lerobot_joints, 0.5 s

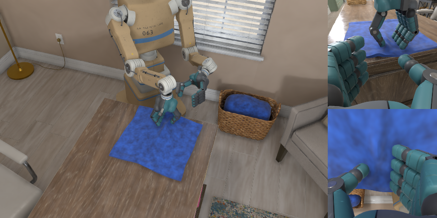R joints 66 14 54 16 -114 146, 696 -212 809, -1 -2 -100, -71 -70 2, 45, tips 0 -42 180, 43 29 184, 14 29 184, -14 29 184, -43 29 184. L joints 27 1 97 61 -64 39, 640 -37 857, 49 -85 -21, -87 -50 0, 67, tips 0 48 181, 43 -45 184, 14 -45 184, -14 -45 184, -43 -45 184. Torso joints 367. Camera 1728 -751 2145, -61 31 -73, 45 89 0
{"right_j1.pos": 65.6, "right_j2.pos": 14.5, "right_j3.pos": 54.4, "right_j4.pos": 16.3, "right_j5.pos": -114.0, "right_j6.pos": 145.9, "right_grip.pos": 29, "right_thumb_x.pos": 0.0, "right_thumb_y.pos": -41.5, "right_thumb_z.pos": 180.1, "right_index_x.pos": 42.7, "right_index_y.pos": 28.9, "right_index_z.pos": 183.5, "right_middle_x.pos": 14.2, "right_middle_y.pos": 28.9, "right_middle_z.pos": 183.5, "right_ring_x.pos": -14.2, "right_ring_y.pos": 28.9, "right_ring_z.pos": 183.5, "right_little_x.pos": -42.7, "right_little_y.pos": 28.9, "right_little_z.pos": 183.5, "left_j1.pos": 26.7, "left_j2.pos": 0.6, "left_j3.pos": 97.0, "left_j4.pos": 60.5, "left_j5.pos": -64.0, "left_j6.pos": 39.2, "left_grip.pos": 43, "left_thumb_x.pos": 0.0, "left_thumb_y.pos": 47.5, "left_thumb_z.pos": 180.5, "left_index_x.pos": 42.7, "left_index_y.pos": -45.0, "left_index_z.pos": 183.6, "left_middle_x.pos": 14.2, "left_middle_y.pos": -45.0, "left_middle_z.pos": 183.6, "left_ring_x.pos": -14.2, "left_ring_y.pos": -45.0, "left_ring_z.pos": 183.6, "left_little_x.pos": -42.7, "left_little_y.pos": -45.0, "left_little_z.pos": 183.6, "t1.pos": 366.7}

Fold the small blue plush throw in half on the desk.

{"right_j1.pos": 65.6, "right_j2.pos": 14.2, "right_j3.pos": 53.6, "right_j4.pos": 15.7, "right_j5.pos": -113.9, "right_j6.pos": 145.7, "right_grip.pos": 13, "right_thumb_x.pos": 0.0, "right_thumb_y.pos": -35.5, "right_thumb_z.pos": 180.2, "right_index_x.pos": 42.7, "right_index_y.pos": 19.9, "right_index_z.pos": 183.5, "right_middle_x.pos": 14.2, "right_middle_y.pos": 19.9, "right_middle_z.pos": 183.5, "right_ring_x.pos": -14.2, "right_ring_y.pos": 19.9, "right_ring_z.pos": 183.5, "right_little_x.pos": -42.7, "right_little_y.pos": 19.9, "right_little_z.pos": 183.5, "left_j1.pos": 26.7, "left_j2.pos": 0.6, "left_j3.pos": 97.0, "left_j4.pos": 60.5, "left_j5.pos": -64.0, "left_j6.pos": 39.2, "left_grip.pos": 43, "left_thumb_x.pos": 0.0, "left_thumb_y.pos": 48.0, "left_thumb_z.pos": 180.6, "left_index_x.pos": 42.7, "left_index_y.pos": -45.5, "left_index_z.pos": 183.6, "left_middle_x.pos": 14.2, "left_middle_y.pos": -45.5, "left_middle_z.pos": 183.6, "left_ring_x.pos": -14.2, "left_ring_y.pos": -45.5, "left_ring_z.pos": 183.6, "left_little_x.pos": -42.7, "left_little_y.pos": -45.5, "left_little_z.pos": 183.6, "t1.pos": 366.5}
